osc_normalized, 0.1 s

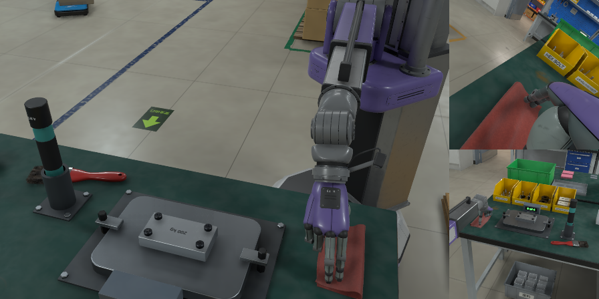R 576 578 815, -7 7 -99, 66 76 1, 93, tips 15 -10 122, 24 103 119, 6 107 123, -8 32 78, -18 32 70. Camera 1022 979 1425, -39 -73 -56, -89 46 1

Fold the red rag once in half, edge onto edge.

[0.007, -0.013, 0.067, 0.000, 0.000, 0.000, -1.00, 0.000, 0.000, 0.000, 0.000, 0.000, 0.000, 0.000, 0.000, 0.000, 0.000, 0.000, 0.000, 0.000, 0.000, 0.000]
